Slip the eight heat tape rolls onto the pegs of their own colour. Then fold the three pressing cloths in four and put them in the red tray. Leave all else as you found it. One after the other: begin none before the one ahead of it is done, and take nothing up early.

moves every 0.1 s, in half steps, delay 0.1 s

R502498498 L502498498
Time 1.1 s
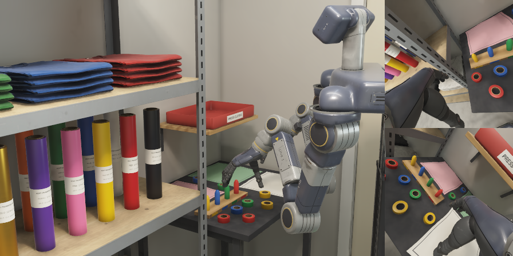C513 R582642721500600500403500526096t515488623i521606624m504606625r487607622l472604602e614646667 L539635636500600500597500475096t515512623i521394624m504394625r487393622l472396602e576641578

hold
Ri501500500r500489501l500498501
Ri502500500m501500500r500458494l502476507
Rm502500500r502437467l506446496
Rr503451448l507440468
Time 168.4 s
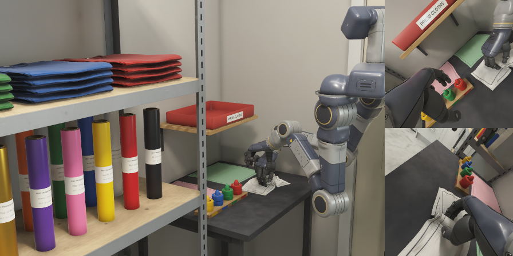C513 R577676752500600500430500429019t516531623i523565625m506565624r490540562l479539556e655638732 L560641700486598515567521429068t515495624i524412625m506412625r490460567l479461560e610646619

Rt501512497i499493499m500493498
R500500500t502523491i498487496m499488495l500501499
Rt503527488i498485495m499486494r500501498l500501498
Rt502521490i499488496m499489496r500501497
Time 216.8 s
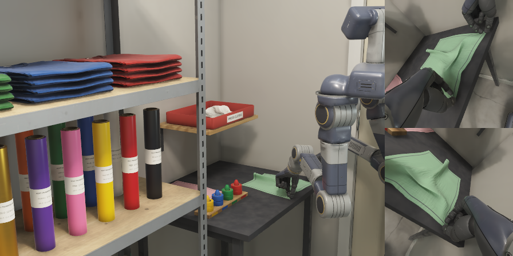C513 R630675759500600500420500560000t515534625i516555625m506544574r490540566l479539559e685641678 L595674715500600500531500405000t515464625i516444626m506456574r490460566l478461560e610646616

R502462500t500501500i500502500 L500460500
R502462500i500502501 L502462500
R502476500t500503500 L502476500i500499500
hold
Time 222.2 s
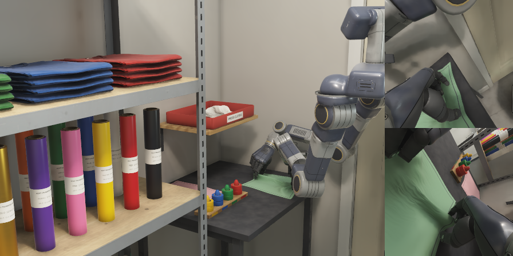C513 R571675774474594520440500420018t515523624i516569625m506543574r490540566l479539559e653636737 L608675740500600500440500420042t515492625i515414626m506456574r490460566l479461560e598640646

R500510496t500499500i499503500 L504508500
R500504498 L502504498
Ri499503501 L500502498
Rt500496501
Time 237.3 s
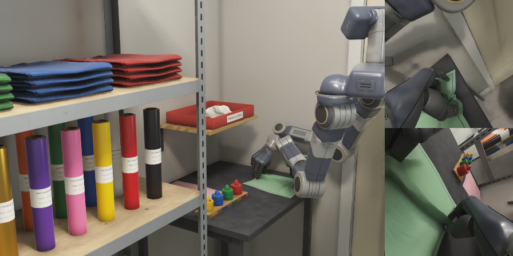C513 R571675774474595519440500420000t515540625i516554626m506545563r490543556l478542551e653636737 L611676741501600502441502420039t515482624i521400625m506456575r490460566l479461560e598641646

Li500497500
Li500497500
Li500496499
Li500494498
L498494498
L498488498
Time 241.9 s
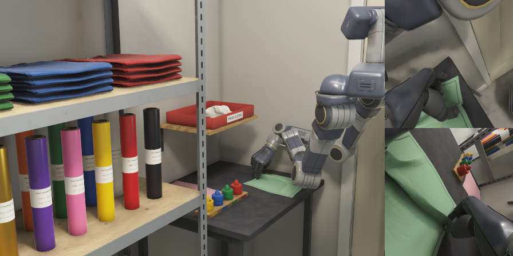C513 R571675774474595519440500420000t514539625i516554626m506545563r490543556l478542551e653636737 L615673748495600493441491420046t515485624i521393624m506456575r490460566l479461560e598635657

L487486479506500496500
L482496473508500494500
L482500473508500494500
L485502477508500496500
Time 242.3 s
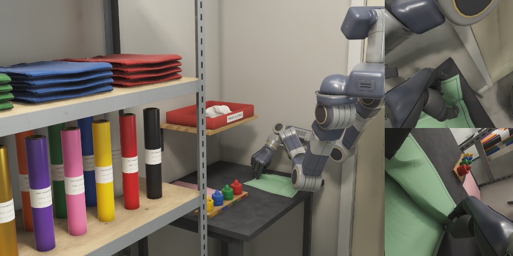C513 R571675774474595519440500420000t514539625i516553626m506545563r490543556l478542551e653636737 L612670744499600498440497420046t515485624i521393624m506456575r490460566l479461560e597638651

L487502483506500496500
L489502487504500498500
hold
hold
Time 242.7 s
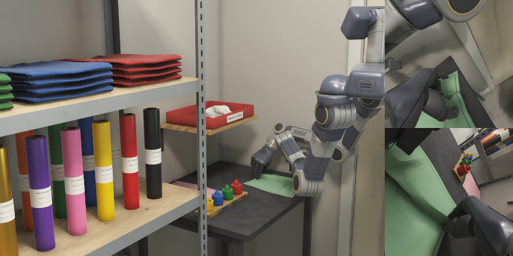C513 R571675774474595519440500420000t514539625i516553626m506545563r490543556l478542551e653636737 L610671741501600502440502420046t515485624i521393624m506456575r490460566l479461560e598640647

hold
L500498496500502500500t501499500i494505501
L498498494500504498500i494513502
L498500494502504498500t500498500i495511501
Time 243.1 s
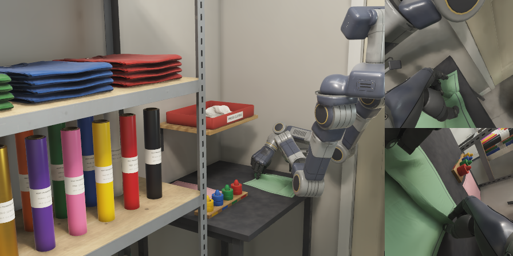C513 R571675774474595519440500420000t514539625i516553626m506545563r490543556l478542551e653636737 L610671741501600502439502421041t515485624i516402626m506456575r490460566l479461560e597640647

L498504494502504500500i499508499
L498510494i500504498
L500516496t500499500i500508499
L500516496t500504500i500512500
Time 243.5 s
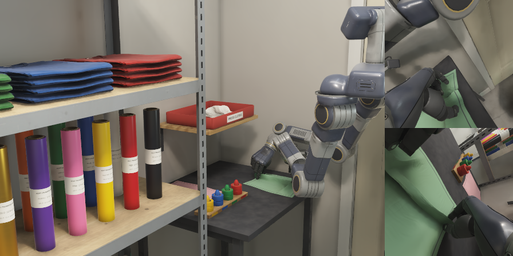C513 R571675774474595519440500420000t514539625i516553626m506545563r490543556l478542551e653636737 L609673740502600502438503422034t515483624i515412625m506456575r490460566l479461560e597640646

L502512498t500504500i500513500
L502508498t500497500i500503500
L502506498t501482498i501511499m500500497r500500498l500500498
L500504498t500496500i500503500m500500499r500500501l501500500
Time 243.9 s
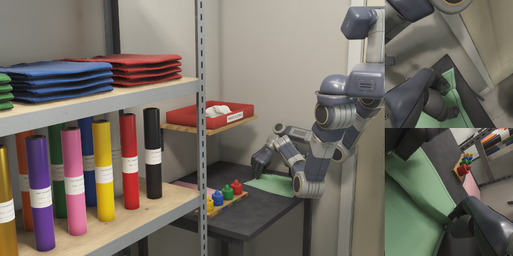C513 R571675774474595519440500420000t514539625i516553626m506545563r490543556l478542551e653636737 L609675740502600502438503422025t515480624i515424625m506456574r490460565l479461559e598641646

Lt500495499i500508499r500499500l501500500
Lt499506501i499498501m500500502r500500501l500500501
Lt500506501m500500501
Lt500502501i500501501
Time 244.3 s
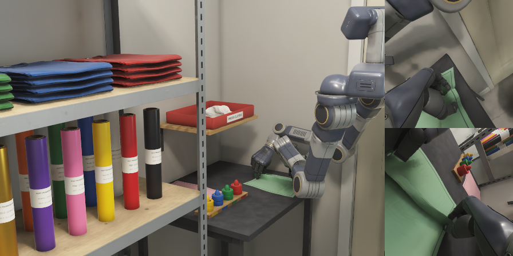C513 R571675774474595519440500420000t514539625i516553626m506545563r490543556l478542551e653636737 L609676740502600502438503422021t515478624i515426626m506456574r490460566l479461559e598641646

Lt500496500i500506499
Li500507499
Lt500495500i500506500
Lt500495500
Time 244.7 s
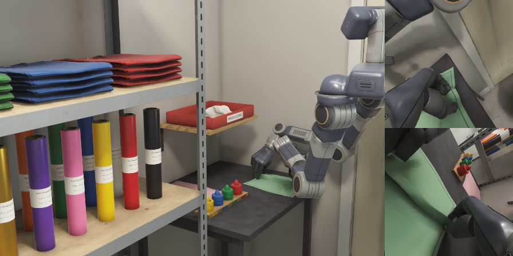C513 R571675773474595519440500420000t514539625i516553626m506545563r490543556l478542551e653636737 L609676740501600502438503422016t515476625i515433625m506456574r490460566l479461560e598641646

Lt500495500i500505500
L502500500t499494500i500506500
Lt500493500i501506500
Lt500493499i501506500
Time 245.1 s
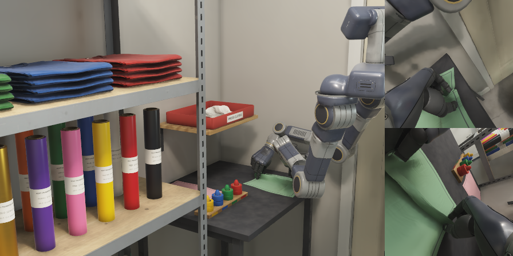C513 R571675773474595519440500420000t514539625i516553626m506545563r490543556l478542551e653636737 L609675740501600502438502422011t515473625i516439626m506456574r490460566l479461560e598641646

Lt500498499i501506500
Li500506500
L502500498i501507499
Li501508499
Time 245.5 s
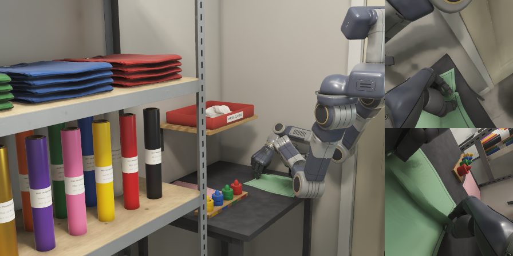C513 R571675774474595519440500420000t514539625i516553626m506545563r490543556l478542551e653636737 L609675740502600502438503422007t515473625i516444626m506456574r490460566l479461560e598641646

Li501508499
hold
Lt500495499
Lt502481495i503517493m500500498r500500498l500500498
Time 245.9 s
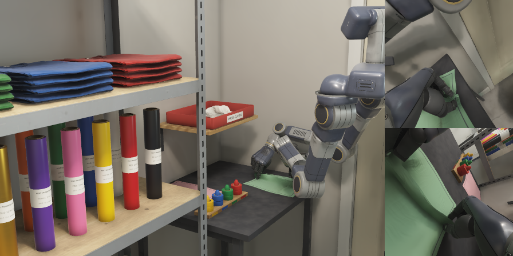C513 R571675774474595519440500420000t514539625i516553626m506545563r490543556l478542551e653636737 L609676740502600502438503422003t515472624i517450625m506456574r490460566l479461560e598641646

Lt503468488i506528485m500500497r500500497
Lt504464484i507533479m500500497r500500497l501500497
Lm500500497r500500497
Lt504465484m500500497r500500497l501499497
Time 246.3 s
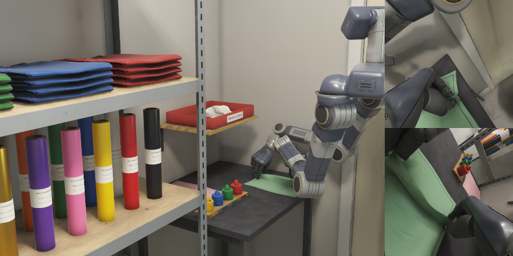C513 R571675774474595519440500420000t514539625i516553626m506545563r490543556l478542551e653636737 L609675740502600502438503422000t515466624i517452624m506456570r490460563l479461557e598641646

L498502496m500500497r500500497
Li507534478m500500497r500500497l500500498
Lm500500497r500499497l500500498
Lt504465484m500500497l500500498
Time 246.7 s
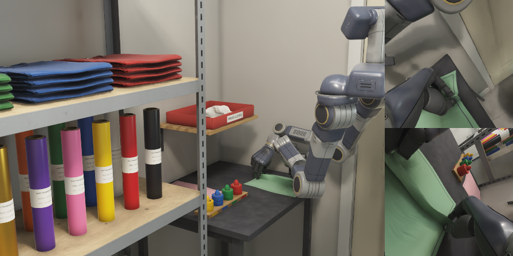C513 R571675774474595519440500420000t514539625i516553626m506545563r490543556l478542551e653636737 L609675740502600502438503422000t515466624i517452625m506456566r490460559l479460554e598641646

R500494498 L500498498m500500497r500499498l500499498
R500488498 L500492498m500499498
R498478498 L502482500m500499498r499499499l500499499
R500470498 L504472500500498500500l500499499
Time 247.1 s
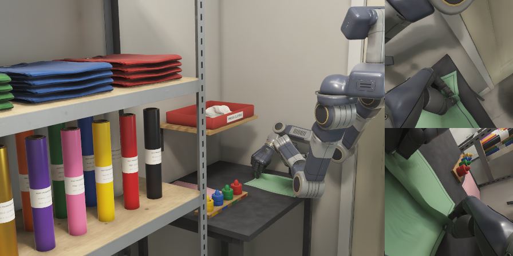C513 R570673774474595519440500420000t514539625i516553626m506545563r490543556l478542551e652635737 L609674740502600502438503422000t515465624i517452625m506455563r490459557l478459552e598640646

R502468498 L506466500r500499499
R502468498 L504466500498498500500r500498499
R500466498 L504464502
R502466498 L504464502500498500500
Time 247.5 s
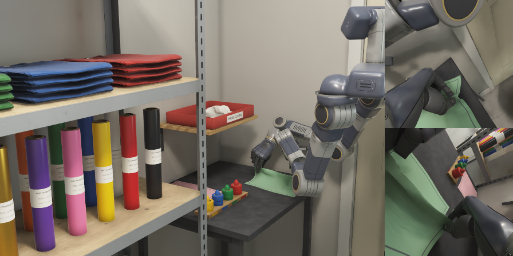C513 R570666774474595520440500420000t514539625i516553626m506545563r490543556l478542551e652634738 L610666741501600501439502421000t515465624i517452625m506455563r490457556l478458551e597639649

R502464498 L504464500
R502464498 L504462500500498502500
R500466498 L506462500
R498468498 L508464498
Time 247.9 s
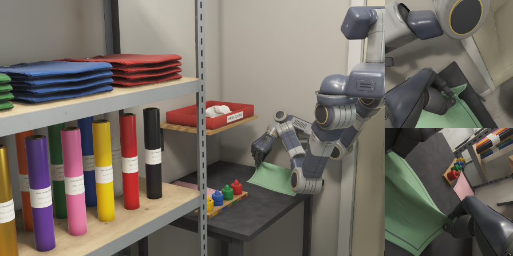C513 R571659774474594520440500420000t514539625i516553626m506545563r490543556l478542551e651633740 L611659741501600501440501420000t515465624i517452625m506455563r490457556l478458551e596638651

R496468498 L508466498498500500500
R498466496 L506466500
R498468496 L506466502
R500472498 L506470500e505492516
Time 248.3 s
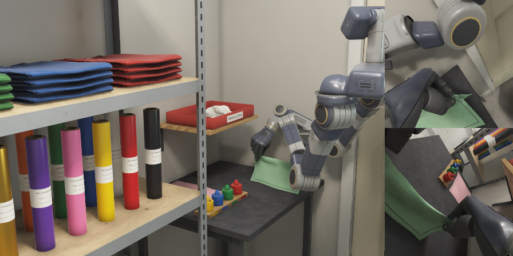C513 R570652774474595519440500420000t514539625i516553626m506545563r490543556l478542551e649632742 L612652742500600500440501420000t515465624i517452625m506455563r490457556l478458551e595636655

R500474498 L504474498498500500500
R500480498 L502482496
R500486496 L500488498
hold
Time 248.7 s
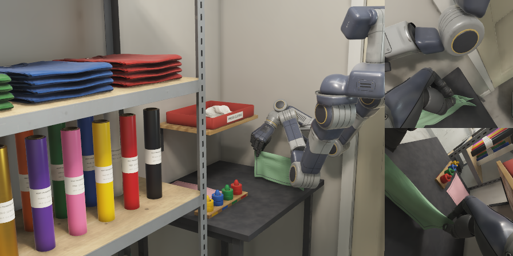C513 R570648774474595519440500420000t514539625i516553626m506545563r490543556l478542551e649630743 L613647742500600499440500420000t515465624i517452625m506455563r490457556l478458551e596635657

hold
hold
hold
hold
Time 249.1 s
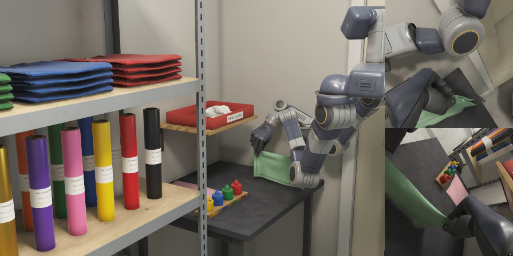C513 R570648774474595519440500420000t514539625i516553626m506545563r490543556l478542551e648630743 L613647742500600499440500420000t515465624i517452625m506455563r490457556l478458551e596635657

hold
hold
R502498498
hold
hold
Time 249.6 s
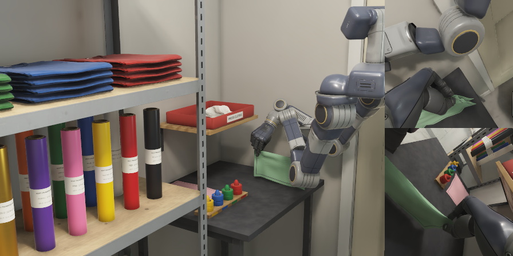C513 R570648774474595519440500420000t514539625i516553626m506545563r490543556l478542551e649630743 L613647742500600499440500420000t515465624i517452625m506455563r490457556l478458551e596635657

hold
hold
hold
hold
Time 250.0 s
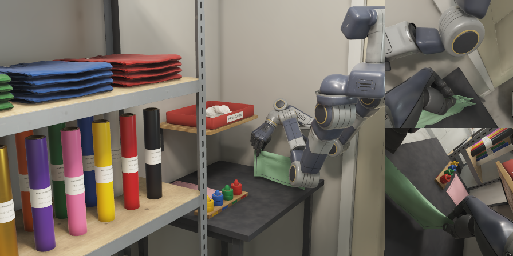C513 R570648774474595519440500420000t514539625i516553626m506545563r490543556l478542551e649630743 L613647742500600499440500420000t515465624i517452625m506455563r490457556l478458551e596635657

hold
hold
hold
hold
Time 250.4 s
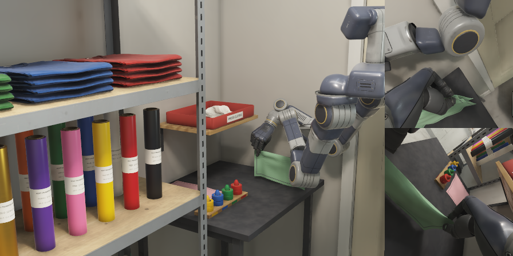C513 R570648774474595519440500420000t514539625i516553626m506545563r490543556l478542551e649630743 L613647742500600499440500420000t515465624i517452625m506455563r490457556l478458551e596635657

hold
hold
hold
hold
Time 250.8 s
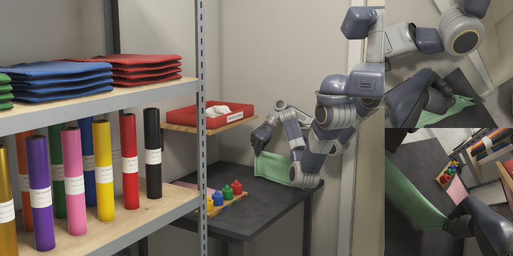C513 R570648774474595519440500420000t514539625i516553626m506545563r490543556l478542551e649630743 L613647742500600499440500420000t515465624i517452625m506455563r490457556l478458551e596635657

hold
hold
hold
hold
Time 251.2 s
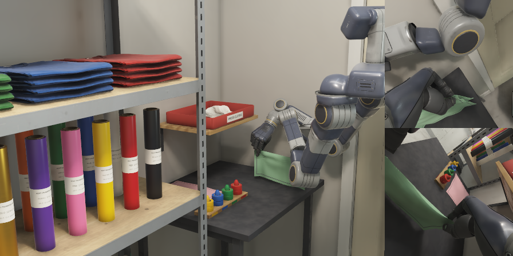C513 R570648774474595519440500420000t514539625i516553626m506545563r490543556l478542551e649630743 L613647742500600499440500420000t515465624i517452625m506455563r490457556l478458551e596635657

hold
hold
hold
hold
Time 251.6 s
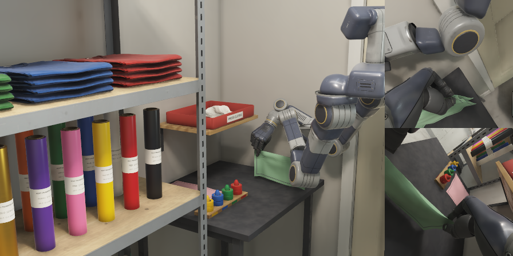C513 R570648774474595519440500420000t514539625i516553626m506545563r490543556l478542551e649630743 L613647742500600499440500420000t515465624i517452625m506455563r490457556l478458551e596635657

hold
hold
hold
R500508496 L502506498
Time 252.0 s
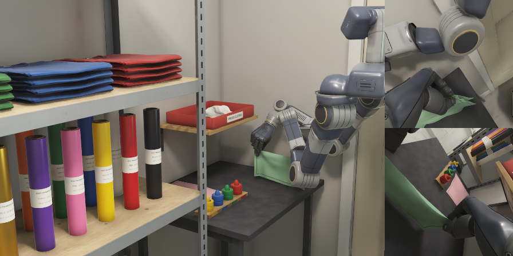C513 R570648774474595519440500420000t514539625i516553626m506545563r490543556l478542551e649630743 L613647742500600499440500420000t515465624i517452625m506455563r490457556l478458551e596635657

R498518494 L504516498
R495528490 L502528496
R493530488 L498536494
R487528483 L489536487
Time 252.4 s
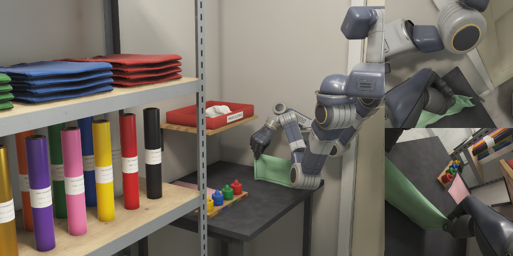C513 R569653773474595519440500420000t514539625i516553626m506545563r490543556l478542551e649632741 L613653742500600499440500420000t515465624i517452625m506455563r490457556l478458551e597636655

R480526475 L483532479
R478526471 L480528475
R480524471 L480524473
R482524473 L482522473
